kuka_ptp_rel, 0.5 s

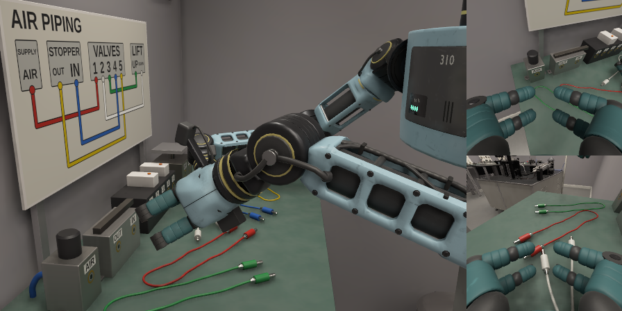R joints 35 33 -32 66 109 -89 -2, 495 -139 40, -16 90 -41, 99 17 0, 22, tips 19 -19 109, 19 19 109, -19 19 109, -19 -19 109. L joints 37 50 -35 106 64 -51 88, 599 171 152, 65 -50 -58, -61 -79 0, 22, tips 19 19 109, 19 -19 109, -19 -19 109, -19 19 109. Torso joints 705. Base. Camera 561 695 380, -11 -96 -25, -99 11 0

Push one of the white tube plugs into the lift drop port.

R: PTP_REL {A1 0.83, A2 -2.41, A3 -0.90, A4 -5.67, A5 -1.21, A6 -0.61, A7 -4.19}
R: GRIP(21.7)
L: PTP_REL {A1 0.12, A2 -0.16, A3 -0.09, A4 -0.20, A5 -0.03, A6 -0.05, A7 -0.06}
L: GRIP(21.9)
